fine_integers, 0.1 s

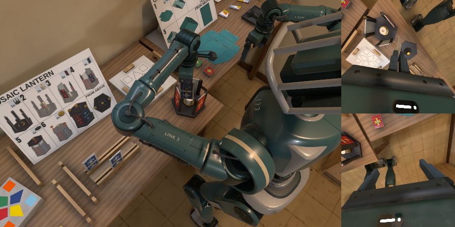R 343 -293 233, 0 0 -100, 0 -100 0, 110. L 384 67 266, -7 -5 -100, -65 76 1, 5. Base. Camera 18 544 1039, 34 -38 -86, -67 -74 6
34255,-29272,23269,31411,-4,-1,11000,38403,6705,26550,10558,-28643,393,465,0,0,0

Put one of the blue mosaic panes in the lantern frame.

34254,-29268,23274,31420,-2,1,11000,38398,4433,25149,9376,-28900,510,0,-8,4,0
